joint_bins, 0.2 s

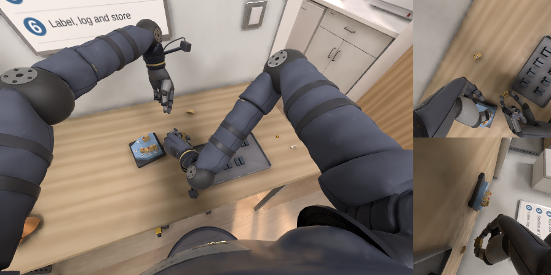R joints 90 11 -131 124 -1 -92 53, 479 -21 68, 82 -37 -42, 42 91 2, 9, tips 15 29 124, 15 62 126, 7 44 67, -10 42 59, -22 41 54. L joints 94 -1 -101 41 109 -97 24, 554 9 146, -75 20 -63, -58 23 78, 12, tips 16 -28 124, 15 -66 126, 7 -43 74, -10 -40 66, -22 -39 60. Torso joints 730. Base. Camera 121 -19 551, 56 -15 -81, -26 -97 0

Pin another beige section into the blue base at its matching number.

123 128 132 127 115 139 106 0 129 130 128 129 126 127 128 129 127 128 129 127 128 129 126 124 139 124 162 128 143 148 31 128 128 128 128 128 128 128 128 128 128 128 128 128 128 128 129 128 128 128
